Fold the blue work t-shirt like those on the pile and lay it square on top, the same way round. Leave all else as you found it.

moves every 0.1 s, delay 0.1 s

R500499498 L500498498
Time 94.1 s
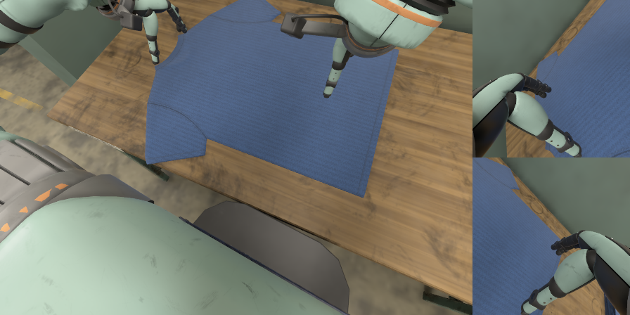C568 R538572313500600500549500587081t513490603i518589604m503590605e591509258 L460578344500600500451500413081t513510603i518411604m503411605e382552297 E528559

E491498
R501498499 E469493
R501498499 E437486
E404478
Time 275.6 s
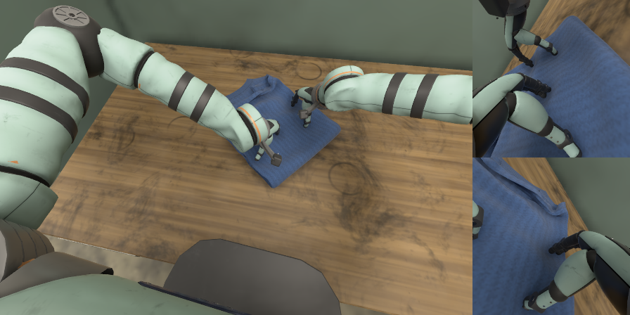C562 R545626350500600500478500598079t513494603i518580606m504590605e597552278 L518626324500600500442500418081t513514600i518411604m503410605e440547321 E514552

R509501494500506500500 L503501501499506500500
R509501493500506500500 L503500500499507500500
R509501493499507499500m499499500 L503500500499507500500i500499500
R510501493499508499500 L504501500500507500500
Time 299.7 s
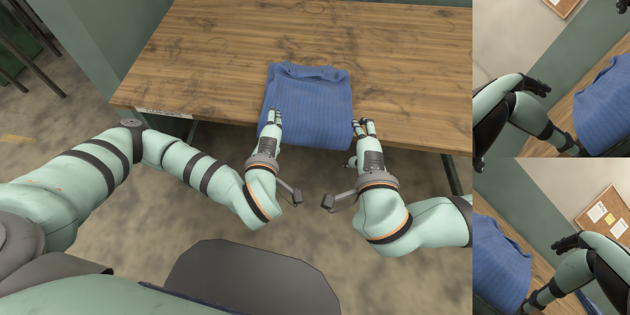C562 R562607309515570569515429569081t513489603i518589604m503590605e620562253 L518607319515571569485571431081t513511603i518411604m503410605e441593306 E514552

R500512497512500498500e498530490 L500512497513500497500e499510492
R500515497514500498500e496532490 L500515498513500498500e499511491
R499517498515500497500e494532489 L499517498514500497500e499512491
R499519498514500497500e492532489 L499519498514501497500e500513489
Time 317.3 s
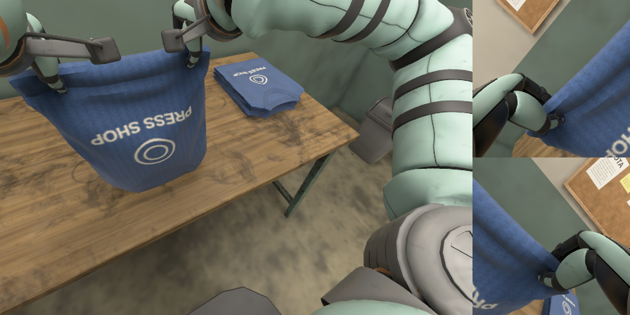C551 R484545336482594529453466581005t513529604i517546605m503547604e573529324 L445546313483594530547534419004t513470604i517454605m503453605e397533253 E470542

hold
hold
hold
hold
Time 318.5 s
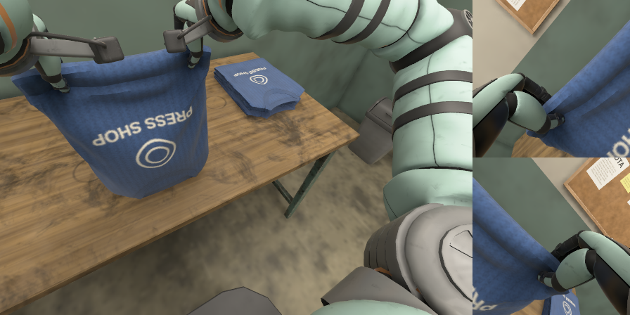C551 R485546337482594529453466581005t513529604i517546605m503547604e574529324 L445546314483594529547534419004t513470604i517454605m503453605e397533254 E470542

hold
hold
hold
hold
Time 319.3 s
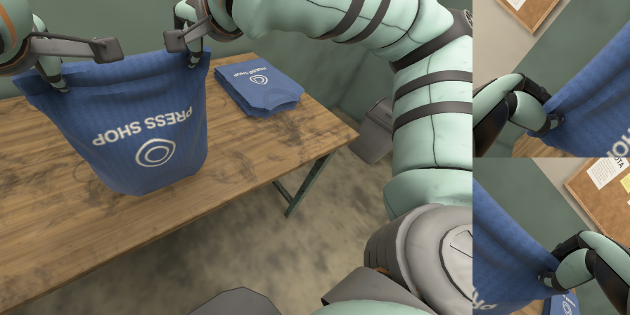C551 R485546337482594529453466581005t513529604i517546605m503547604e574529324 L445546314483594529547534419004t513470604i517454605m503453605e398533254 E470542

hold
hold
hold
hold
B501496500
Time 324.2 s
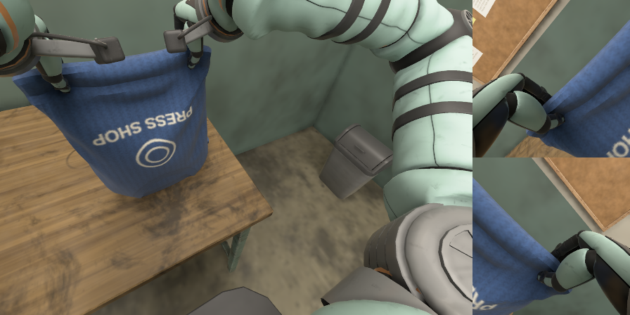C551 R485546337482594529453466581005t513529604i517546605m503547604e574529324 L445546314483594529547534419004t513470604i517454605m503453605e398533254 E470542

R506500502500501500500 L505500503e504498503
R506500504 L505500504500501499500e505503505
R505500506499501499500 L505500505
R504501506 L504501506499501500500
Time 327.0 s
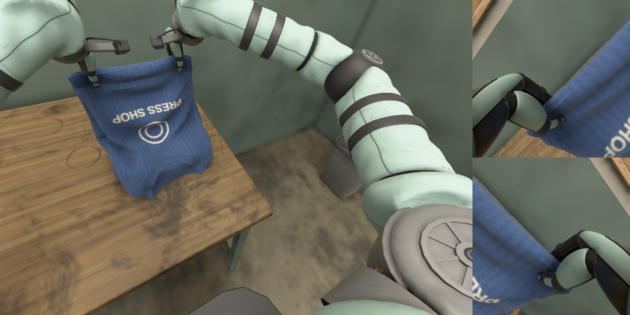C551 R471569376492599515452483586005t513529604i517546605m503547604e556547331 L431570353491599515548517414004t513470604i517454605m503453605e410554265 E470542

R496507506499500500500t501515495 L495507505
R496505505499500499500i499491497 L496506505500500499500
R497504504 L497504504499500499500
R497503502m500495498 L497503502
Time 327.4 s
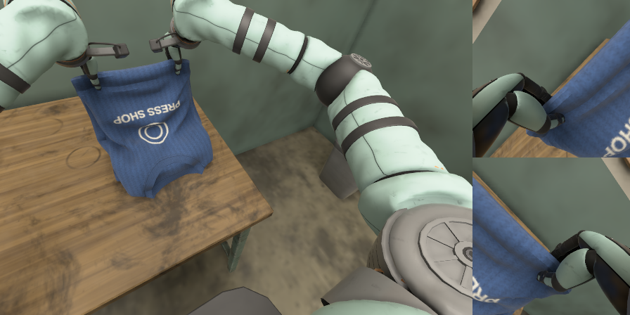C551 R469574379493599513452486586005t513528604i517546605m504547604e553549331 L428574357493599513548515414004t513470604i517454605m503453605e412555266 E470542

R498502501500500500500t501516494i500491496 L498502501
R499500500
Ri500491496
hold
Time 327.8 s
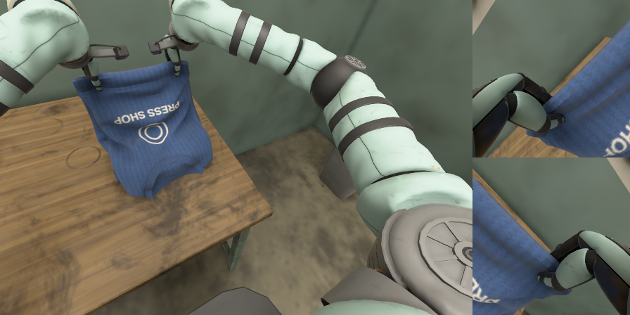C551 R468575380493599513452486586005t513528604i517546605m504546604e552550331 L428575358493599512549514414004t513470604i517454605m503453605e413555266 E470542

hold
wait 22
R501498497 L501499497 B502500500
R502498495 L502499495 B503500500
R502499495 L502499495 B504500500
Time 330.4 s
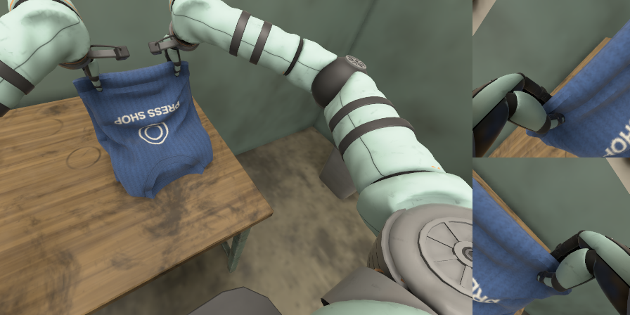C551 R468575380493599513452485586005t513528604i517546605m504546604e552550331 L428575358493599513548514414004t513470604i517454605m503453605e412556266 E470542

R503499494 L503498494 B505500500
R504498493499500500500 L503498492 B507500500
R504498492 L504498491 B508500500
R504498491 L504498491 B509500500
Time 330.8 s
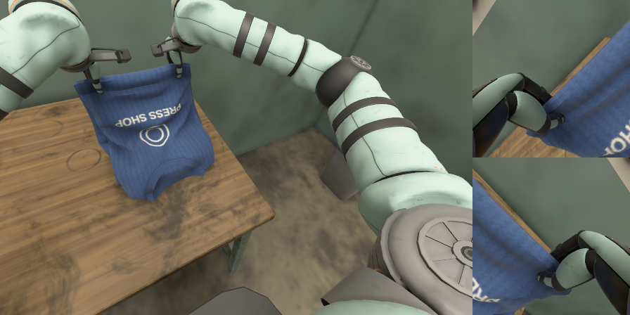C551 R470575378493599512452486587005t513528604i517546605m504546604e554550331 L429575355493599513549514414004t513470604i517454605m503453605e411557265 E470542

R505498490 L505498490 B510501500
R506498488 L506498489 B511501500
R506498487 L506499487 B512500500
R507498487 L507499487 B513500500
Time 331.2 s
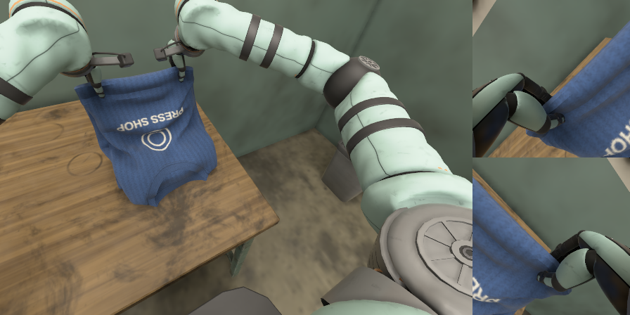C551 R472575374493599512452486586005t513528604i517546605m504546604e558550330 L432575351493599513548515414004t513470604i517454605m503453605e410558264 E470542

R508498487 L508498487 B514501500
R508498487 L508498486 B515501500
R507498486 L507498485 B515500500
R507498485 L507499485 B515500500
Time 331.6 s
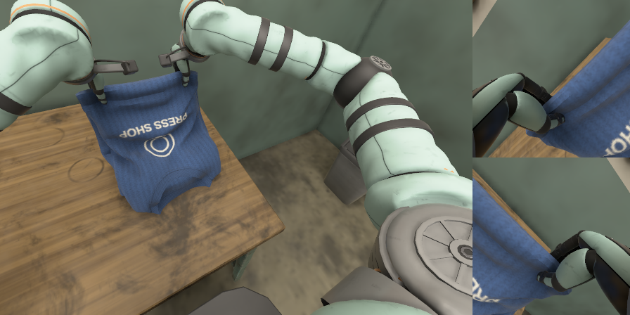C551 R475575368493599512452486586005t513528604i517546605m504546604e562549329 L435575346493599513548515414004t513470604i517454605m503453605e408559262 E470542

R509498484 L509498485 B516501500
R509498484 L509498484 B516501500
R508499484 L508498484 B516500500
R508499484 L508499484 B517500500
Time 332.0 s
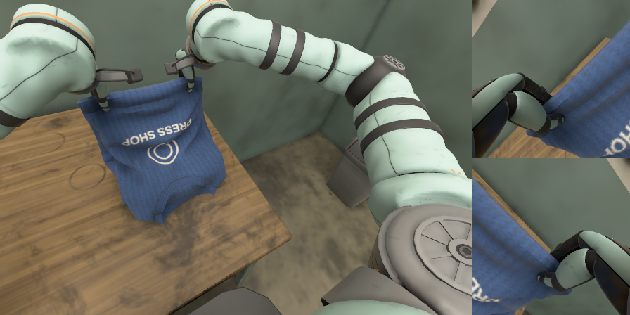C551 R479575362493599512452486586005t513528604i517546605m504546604e567548329 L439575339493599513548515414004t513470604i517454605m503453605e406561261 E470542

R509498485 L509499484 B517501500
R509498485 L509498484 B517501500
R508498484 L508498484 B516500500
R508498484500500499500 L508498485 B516500500
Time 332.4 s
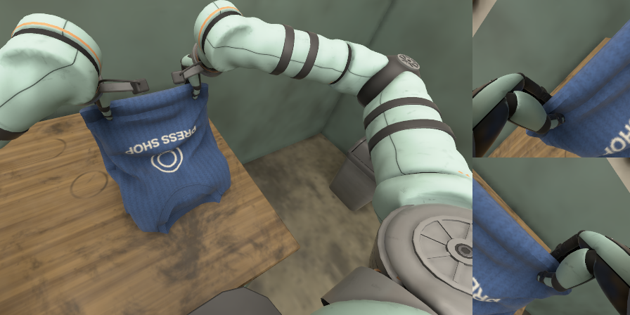C551 R483575355493599512452486586005t513528604i517546605m504546604e571547327 L443575333493599513548515414004t513470604i517454605m503453605e405561260 E470542

R509498484 L509498485 B516500500
R508498486 L509498485 B515501500
R507499487 L508499486 B514501500
R507498486 L507498486 B514500500
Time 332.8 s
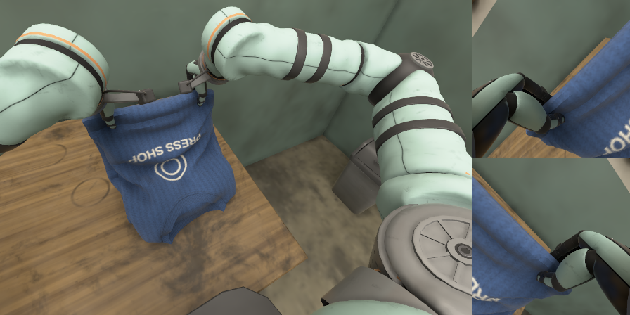C551 R487575349493599512452486586005t513528604i517546605m504546604e575545326 L446575326493599513548515414004t513470604i517454605m503453605e403559260 E470542

R507498486 L506498487 B513500500
R506498488 L507498488 B512501500
R506498489 L507498488 B512500500
R505498489 L505498489 B511500500
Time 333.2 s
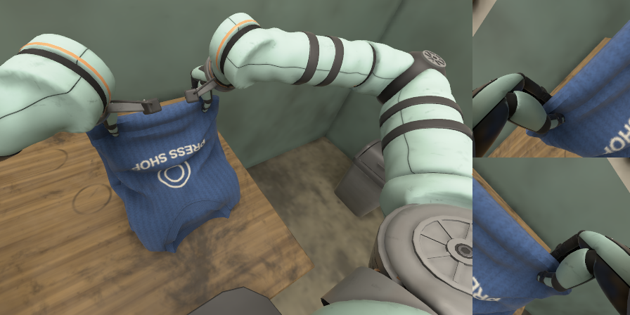C551 R489575344493599512452486586005t513528604i517546605m504546604e578543326 L449575322493599513548515414004t513470604i517454605m503453605e402557260 E470542

R505499491 L504498491 B509500500
R504498492 L504498492 B508500500
R503497492 L504498492 B507501500
R503498493 L503498493 B506501500
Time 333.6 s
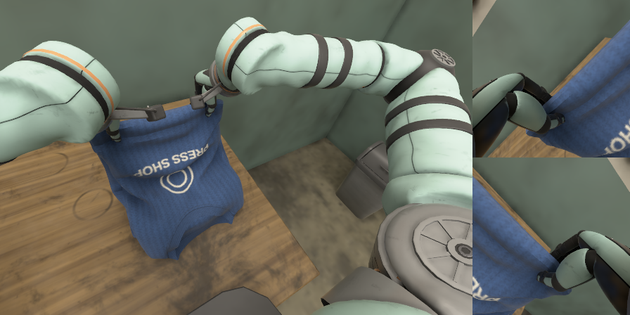C551 R491575341493599512452486586005t513528604i517546605m504546604e580542324 L451575319493599513548514414004t513470604i517454605m503453605e402555259 E470542

R502499494 L501498494 B504500500
L502498495 B503500500
R501498497
hold
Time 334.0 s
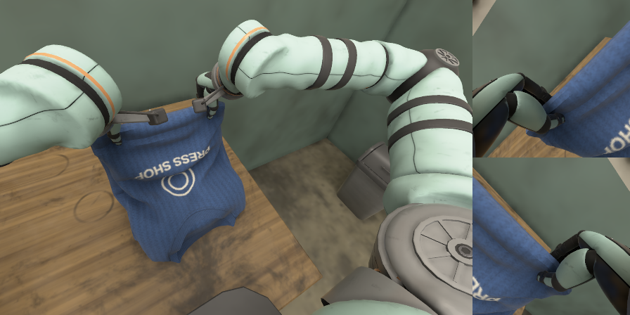C551 R492575339493599512452486587005t513528604i517546605m504546604e580542324 L452575317493599512548514414004t513470604i517454605m503453605e401553259 E470542

R500498498
hold
hold
hold
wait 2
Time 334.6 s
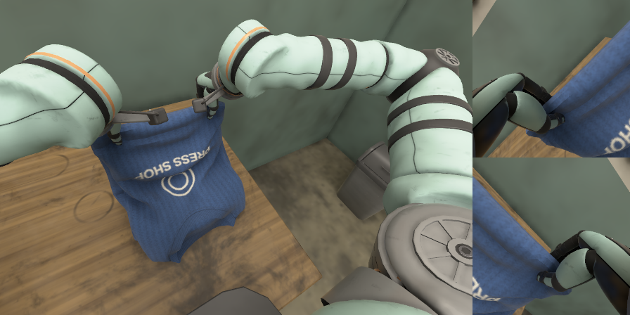C551 R492575340493599512452486587005t513528604i517546605m504546604e580542324 L452575317493599512549514414004t513470604i517454605m503453605e401553259 E470542

hold
R499499500 L499499500
R497501503499500499500 L497501502499500499500
R496502505 L496503505
R495503506499500499500 L495504507498500499500
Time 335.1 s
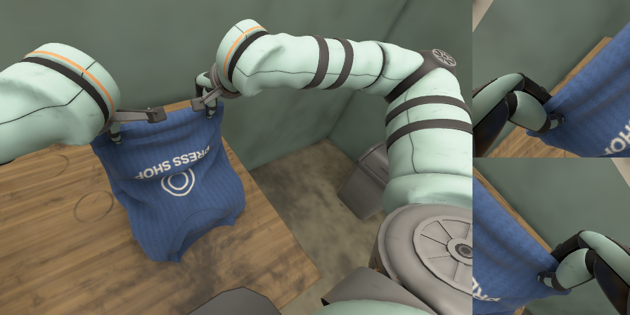C551 R491576341494599511452488587005t513528604i517546605m504546604e579543325 L451576319494599511549513414004t513470604i517454605m503453605e401555259 E470542

R494505508498500499500 L494505508498500499500
R494505510498500499500 L494505509498500499500
R493506511498500499500 L493507510498500498500
R492508512497500499500 L492509512498500498500
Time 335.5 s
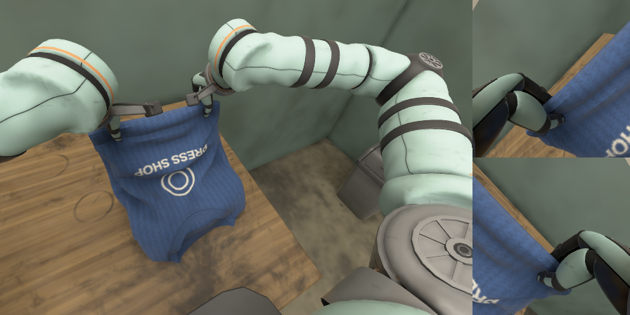C551 R489579346496600507451492587005t513528604i517546605m504546604e576545326 L448579324496600507549508413004t513470604i517454605m503453605e402559260 E470542

R492510513497500499500 L491510513497501498500
R492511514497500498500 L491511513497501498500
R491512514496500497500 L491512514497500497500
R490512514496500497500 L491513514496500497500e508513503
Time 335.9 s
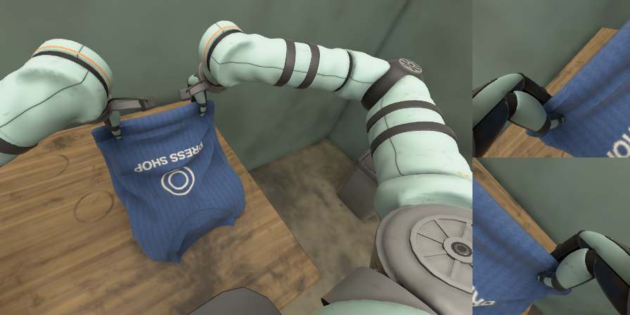C551 R485585353499600501451499587005t513528604i517546605m504546604e571549328 L445585330499600502548502413004t513470604i517454605m503453605e404564260 E470542

R490513514496500498500 L491514514495500497500
R491515514495500498500 L491515514495500497500
R491516514495500497500 L491516514495500497500
R491516514495500497500 L490516514496500497500
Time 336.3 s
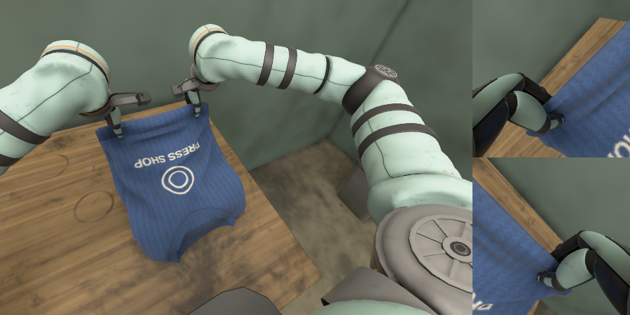C551 R481592359504600493451508587005t513528604i517545604m504546604e565553330 L441593337504600493548492413004t513470604i517454605m503453605e408568261 E470542

R491515514496500497500 L491515514496500497500
R491515514496500497500 L491515513496500497500
R491514513496500498500 L492514513496500498500
R492514512497500498500 L492513512497500498500
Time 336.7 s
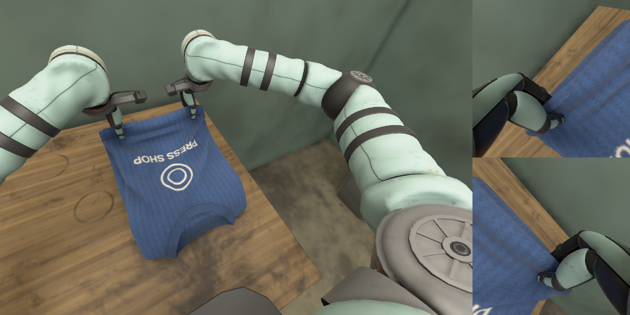C551 R478599365508599486452516586005t513528604i517545604m504546604e559556330 L438599343508599486548484414004t513470604i517454605m503453605e411569263 E470542

R493513511497500498500 L493512511498500498500
R493511510498500498500 L493512510498500498500
R493510509498500499500 L494510509498500499500
R494509508498500499500 L495509507498500499500
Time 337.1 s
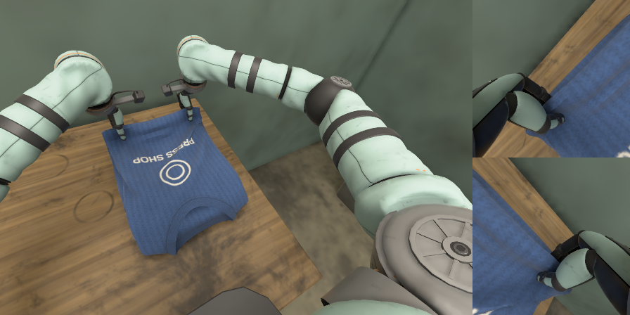C551 R475605371511598481452522585005t513528604i517545604m504546604e552559331 L435606348511598481547478415004t513470604i517454605m503453605e416569266 E470542

R496507506498500499500 L496508506498500499500
R496506505499500499500 L496506505499500499500
R497504504 L497504503499500499500
R497502502500500500500 L497502501
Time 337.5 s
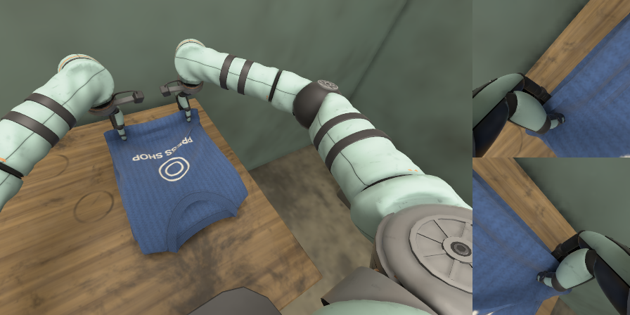C551 R473609374512597478453525584005t513528604i517545604m504546604e546561330 L433610351512597478547474415004t513470604i517454605m503453605e421567268 E470542

R499500500 L499500500
R500499499
hold
hold
R499498500 L499498499
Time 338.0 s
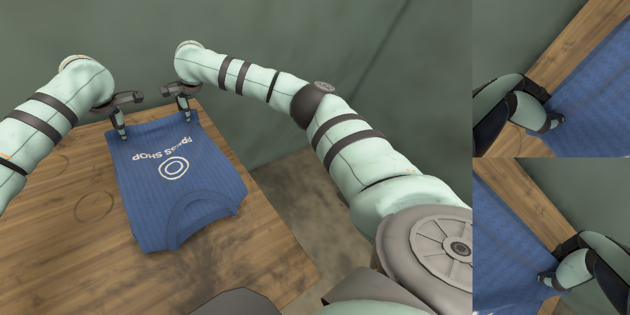C551 R473610374512597478453525584005t513528604i517545604m504546604e545562330 L433610352513597477547474415004t513470604i517454605m503453605e422567269 E470542

R498498501500501500500 L498498500
R498498502 L497499501501500500500
R497498502501500500500 L496499503501500501500
R497498503501501500500 L496498504501501501500
